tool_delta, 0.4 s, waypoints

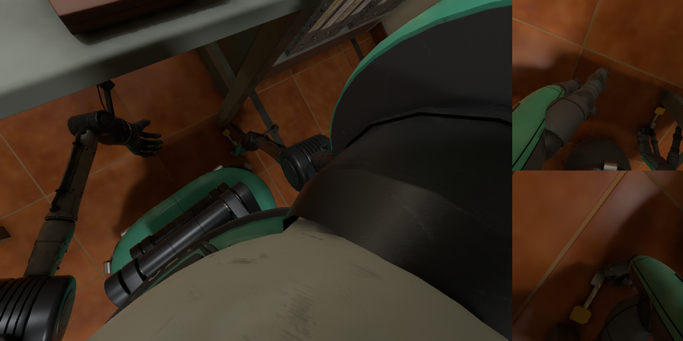R 216 894 203, -38 72 58, 35 69 -63, 96, tips 15 -12 123, 21 108 123, 4 106 125, -12 107 121, -29 104 102. L -42 696 142, 90 42 5, 42 -91 3, 0, tips 65 -96 79, 23 -80 105, 5 -84 111, -13 -79 106, -32 -69 91. Base. Head -40 62. Camera 949, 33 94 6, 94 -33 0

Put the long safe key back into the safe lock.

R493502499500500500500t500500500i499506497m501500501r500500500l500500500 L500500500i500500500m500500500r500500500l500500501 B500500500 E499500
